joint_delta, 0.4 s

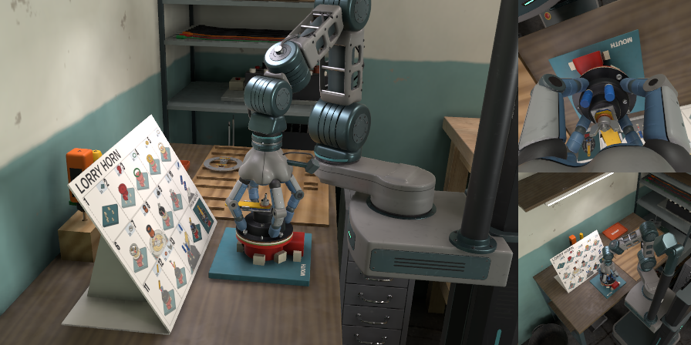R joints 25 -82 -2 131 0 51 28, 358 157 93, 0 0 -100, 88 48 0, 78, tips 0 -48 157, 48 0 157, 0 48 157, -49 0 157. Torso joints 582. Base. Camera 260 1147 582, 11 -93 -36, -99 -12 2

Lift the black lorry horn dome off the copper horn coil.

R489518516472493541492485t500535487i450500476m500450476r550500476 B500500500
